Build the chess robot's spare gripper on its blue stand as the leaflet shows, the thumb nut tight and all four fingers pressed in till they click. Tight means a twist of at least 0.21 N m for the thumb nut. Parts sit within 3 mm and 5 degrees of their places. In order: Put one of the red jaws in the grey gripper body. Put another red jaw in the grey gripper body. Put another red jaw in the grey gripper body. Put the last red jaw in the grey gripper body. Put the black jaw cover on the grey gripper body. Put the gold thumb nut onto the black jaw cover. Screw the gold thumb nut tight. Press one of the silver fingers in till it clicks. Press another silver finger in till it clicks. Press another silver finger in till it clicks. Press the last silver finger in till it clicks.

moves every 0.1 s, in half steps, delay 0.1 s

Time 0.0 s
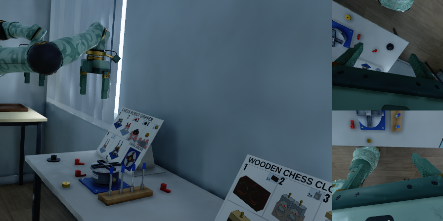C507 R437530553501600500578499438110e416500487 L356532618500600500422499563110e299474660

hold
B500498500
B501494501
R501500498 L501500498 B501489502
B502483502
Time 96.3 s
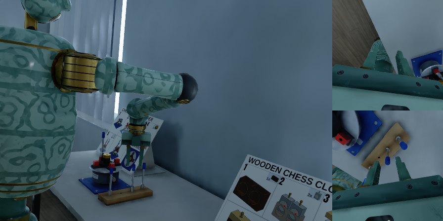C507 R477599569500600500599500511036e516515514 L375582624500600500600500502042e304516614

R501532498
R499524497
hold
hold
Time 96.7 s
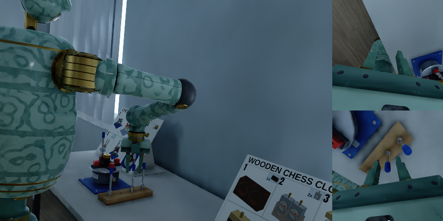C507 R477604568500600500599500511036e515518514 L375582624500600500600500502042e304516614

hold
R500500500500500500464
hold
hold
hold
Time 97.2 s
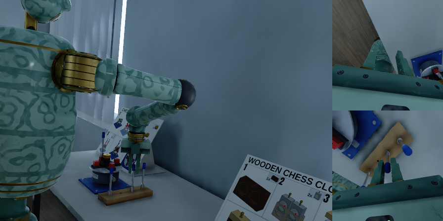C507 R478604568500600500599500511011e515518514 L375582624500600500600500503042e304516614

R500492500
R498474499
R496454500500498500500
R489432504500494500500
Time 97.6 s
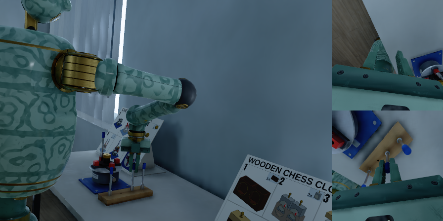C507 R477601568500600500599500511011e516515514 L375582624500600500600500502042e304516614

R475420510500492500500
R456416519500490500500
R437424526498488499500
R423436532498488499500
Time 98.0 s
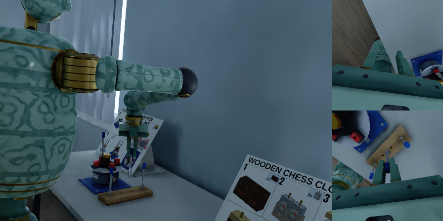C507 R471584571500600501598500517011e514505519 L375582624500600500600500503042e304516614

R412450536499488502500
R407462538499488502500
R405476537500488500500
R406488540502488501500
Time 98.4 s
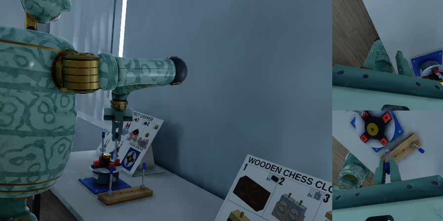C507 R452574579500600499597500526011e502499534 L375582624500600500600500502042e304516614

R418500534502490501500
R446516521502494501500
R471524511502496501500
hold
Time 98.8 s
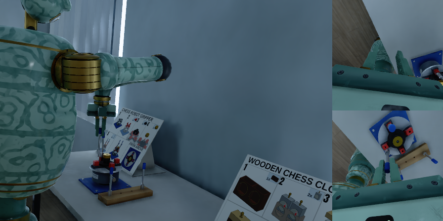C507 R437576585501600500595500532011e493502543 L375582624500600500600500502042e304516614

R498504499
hold
hold
R501500498
R502504496
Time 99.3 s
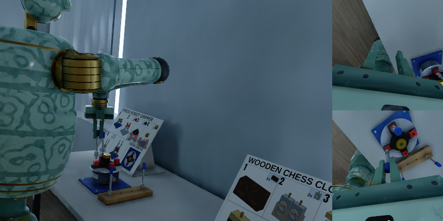C507 R436577585500600500595500533011e493502543 L375582624500600500600500503042e304516614

R502506496
R501508498
R500510500
R500510500
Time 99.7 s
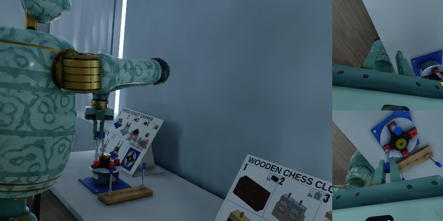C507 R437579585500600500595500533011e493503543 L375582624500600500600500503042e304516614

R500510500
R498510499
R498510499
R501510498
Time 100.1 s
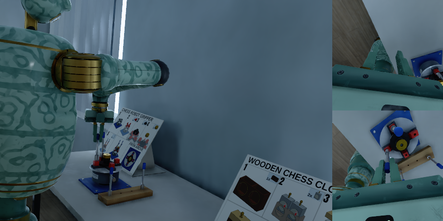C507 R436581585500600500595500533011e493505544 L375582624500600500600500503042e304516614

R501510498
R501510498
R501514498
R500516500
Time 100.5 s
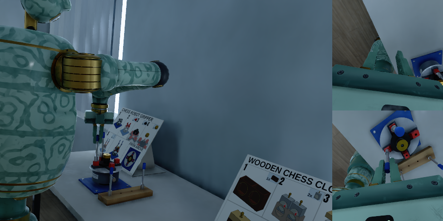C507 R436582585500600500595500533011e493506544 L375582624500600500600500502042e304516614

hold
R501510498
R501506498
R501502498
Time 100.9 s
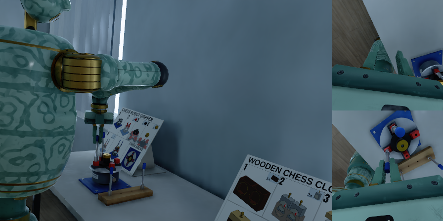C507 R436582585500600500595500533011e493506544 L375582624500600500600500502042e304516614

R501498498
R501494498
R501492498
hold
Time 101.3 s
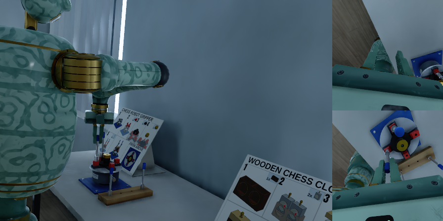C507 R436582585500600500595500533011e493506544 L375582624500600500600500503042e304516614

hold
R499498497500500500500
hold
hold
hold
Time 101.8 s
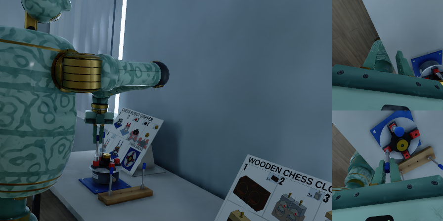C507 R436582585500600500595500533011e493506544 L375582624500600500600500503042e304516614

R500498500500500500500
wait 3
R499500497500500500513
hold
hold
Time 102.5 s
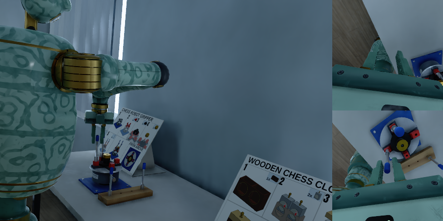C507 R436582585500600500595500533024e493506544 L375582624500600500600500502042e304516614

R500498500
hold
R500480500
R501454498
R507446490
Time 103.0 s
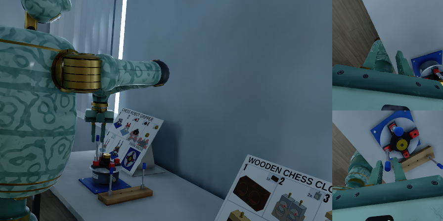C507 R437578585500600500595500533024e493502543 L375582624500600500600500502042e304516614

R516456475498498499512
R531476453
R546492431500498500500
R554508417500498500500
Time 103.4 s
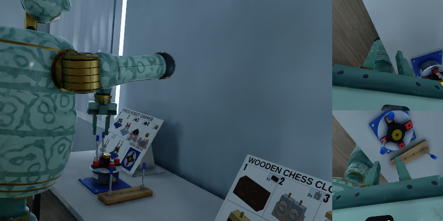C507 R443572576500600500594500534036e501497536 L375582624500600500600500503042e304516614

R555520415
R552534418498498499500
R547546423498496499500
R541558437
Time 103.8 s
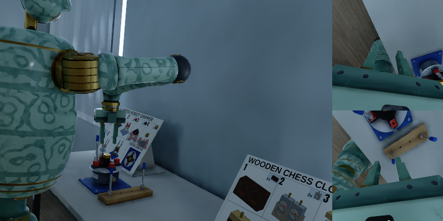C507 R454578559500600500593500536036e512501521 L375582624500600500600500503042e304516614

R529568452
R518564471500498500500
R506548487
R502528496
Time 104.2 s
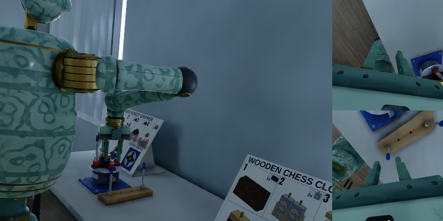C507 R458591552500600500593500537036e516510515 L375582624500600500600500503042e304516614

hold
R500500500500500500500
hold
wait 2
R500514500
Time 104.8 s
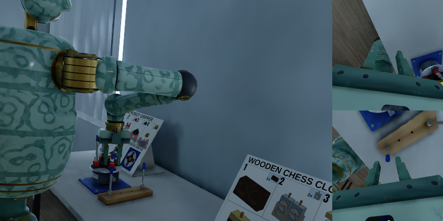C507 R458593552500600500593500537036e516511515 L375582624500600500600500502042e304516614

R501530498
R501540498
R501538498
R501534498
